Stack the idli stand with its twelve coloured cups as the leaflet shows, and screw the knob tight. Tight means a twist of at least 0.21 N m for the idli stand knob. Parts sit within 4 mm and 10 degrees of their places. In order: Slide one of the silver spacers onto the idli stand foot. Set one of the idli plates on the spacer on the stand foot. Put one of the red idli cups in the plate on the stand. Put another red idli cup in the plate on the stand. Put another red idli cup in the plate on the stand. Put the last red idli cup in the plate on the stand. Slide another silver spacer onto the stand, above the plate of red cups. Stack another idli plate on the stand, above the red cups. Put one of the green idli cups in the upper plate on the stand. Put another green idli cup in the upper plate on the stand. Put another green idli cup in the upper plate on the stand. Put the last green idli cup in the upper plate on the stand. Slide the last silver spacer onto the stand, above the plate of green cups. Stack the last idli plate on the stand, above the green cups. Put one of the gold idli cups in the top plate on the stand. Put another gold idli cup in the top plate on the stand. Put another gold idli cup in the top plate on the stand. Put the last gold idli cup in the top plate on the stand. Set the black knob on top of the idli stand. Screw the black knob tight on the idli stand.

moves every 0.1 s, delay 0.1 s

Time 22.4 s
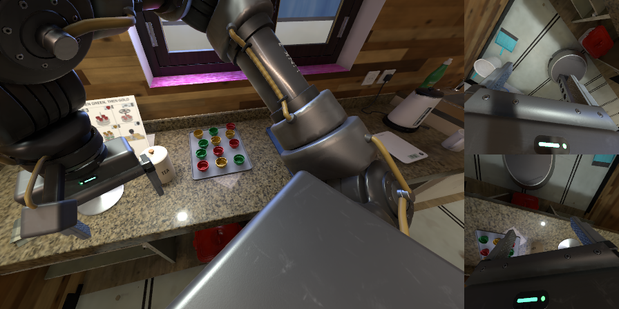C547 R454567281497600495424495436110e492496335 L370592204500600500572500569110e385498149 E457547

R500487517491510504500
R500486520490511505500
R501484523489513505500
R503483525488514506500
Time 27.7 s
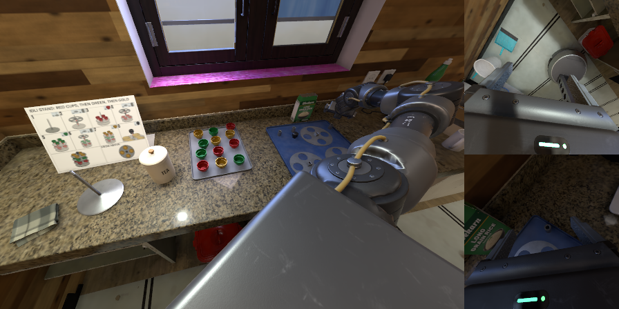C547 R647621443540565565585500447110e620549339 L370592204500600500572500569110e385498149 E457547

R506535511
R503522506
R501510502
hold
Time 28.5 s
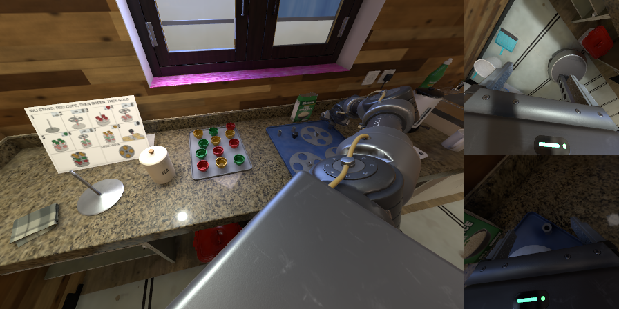C547 R650634448540564565585501447110e611557349 L370592204500600500572500569110e385498149 E457547

R511515506500500500460
R506518503500500499460
R502517501500500499460
R501513500
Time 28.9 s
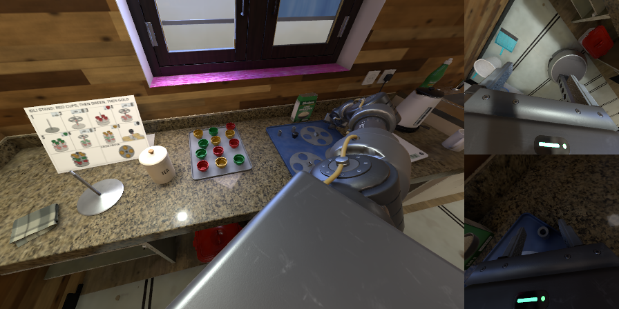C547 R653640449540564565585500447058e605563353 L370592204500600500572500569110e385498149 E457547

R501507499500500500500
hold
hold
R500499500
hold
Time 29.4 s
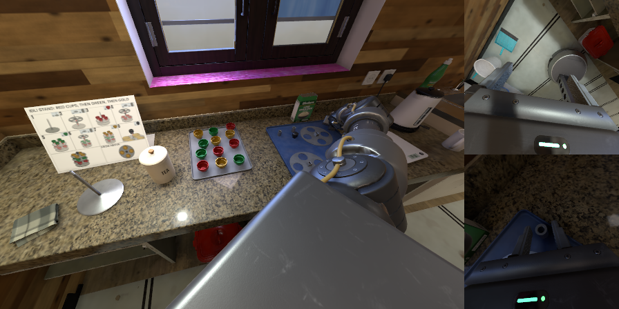C547 R653643449540564565585500447040e603567354 L370592204500600500572500569110e385498149 E457547

hold
R500500500500500500460
hold
hold
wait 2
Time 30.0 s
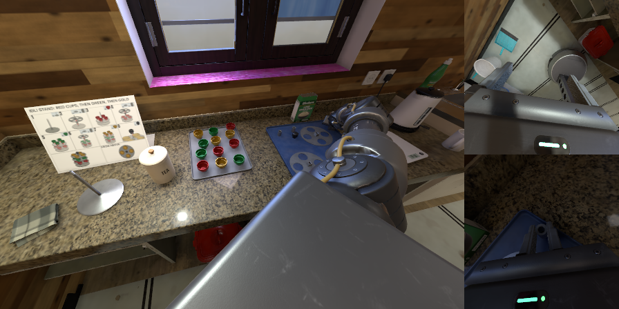C547 R653643450540564565585500447021e603567354 L370592204500600500572500569110e385498149 E457547

hold
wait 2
R500486500
R500473500
R496469499500499500500
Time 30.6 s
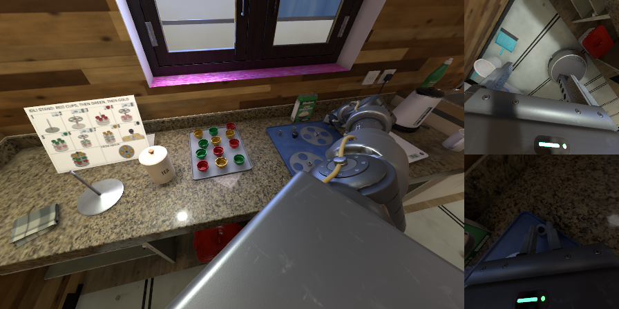C547 R654640449541564565585500447020e604565353 L370592204500600500572500569110e385498148 E457547

R489475498500497500500
R482483497500496500500
R478489497500495501500
R484495498
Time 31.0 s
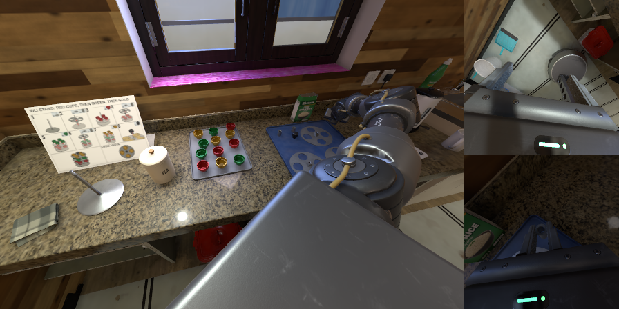C547 R648631449538564567587500451020e611556349 L370592204500600500572500569110e385498149 E457547

R494498499
hold
hold
hold
R485496498500497500500
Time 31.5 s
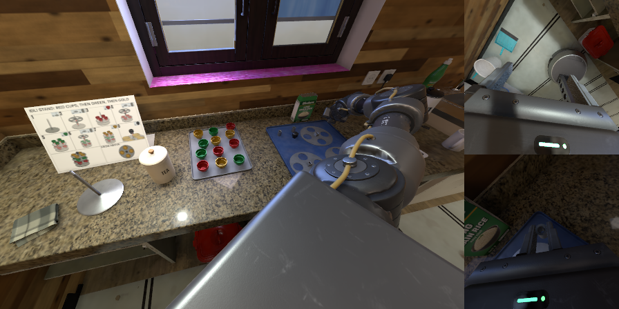C547 R646630448536564567588500453020e613554347 L370592204500600500572500569110e385498149 E457547

R468492495500494500500
R453488491500491500500e517490482
R446488488500489500500e516492482
R441489486500488500500e514494485
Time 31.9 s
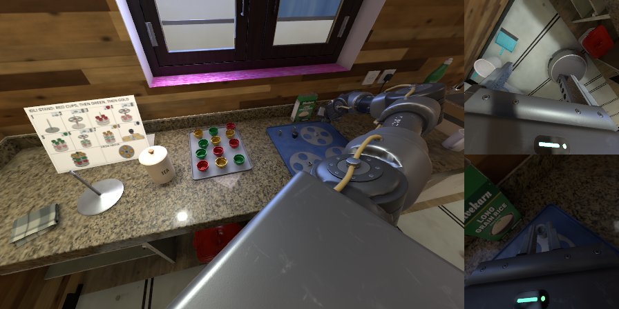C547 R632626446530564570592500461020e617551343 L370592204500600500572500569110e385498149 E457547

R441490485500488500500
R441492484500488500500
R442493482500487500500
R443493480500487501500
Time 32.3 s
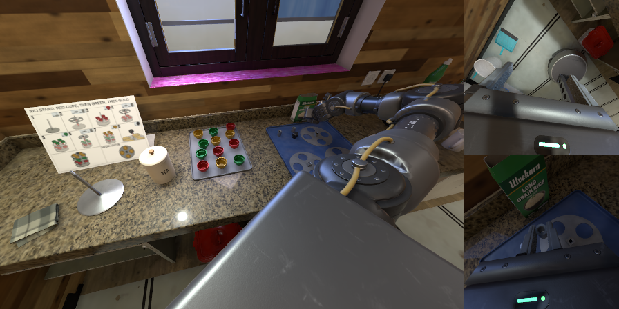C547 R608623439518564575597499477020e622549337 L370592204500600500572500569110e385498149 E457547

R444493479500487501500
R444493477500487500500e503500497
R445494476499487500500e501501498
R444493476499487500500e499502502
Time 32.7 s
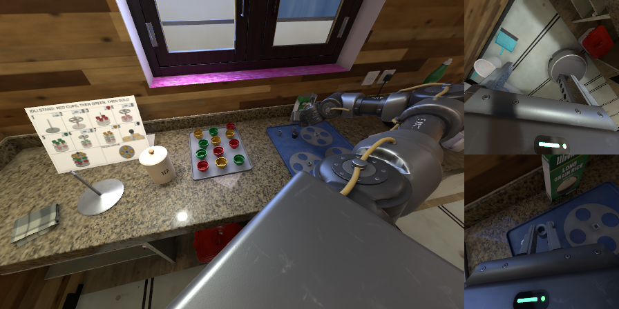C547 R585620430504564577600500495020e623548335 L370592204500600500572500569110e385499149 E457547

R442493475500486500500e497501504
R442493475500487501500e495503507
R442494475500487501500
R442492477500487500500
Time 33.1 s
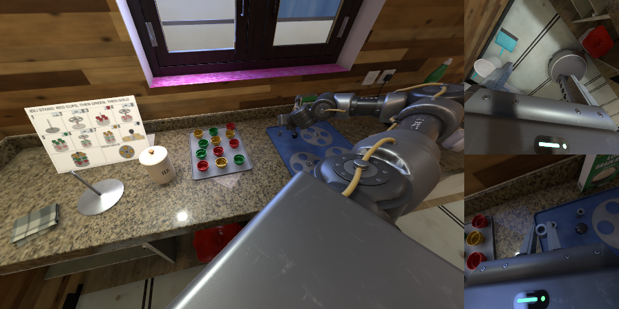C547 R561617419490564576599500513020e622548336 L370592204500600500572500569110e385498149 E457547

R443491479499487500500
R443490479499487500500
R444489479500488500500
R443489478500488500500
